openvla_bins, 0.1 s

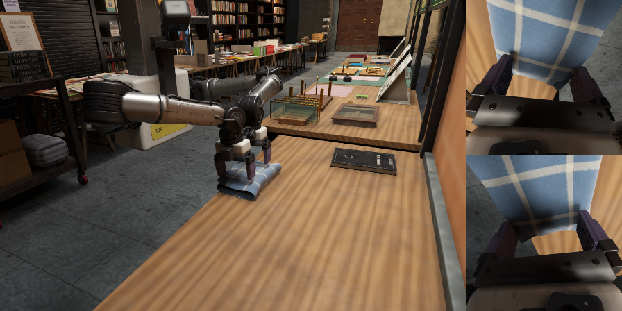R 9 52 916, 12 93 35, 87 7 -49, 94. L 70 6 1018, 12 93 35, -87 -7 49, 92. Camera 472, -3 -92 -40

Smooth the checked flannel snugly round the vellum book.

128 129 129 127 129 125 254 128 129 129 127 129 126 250
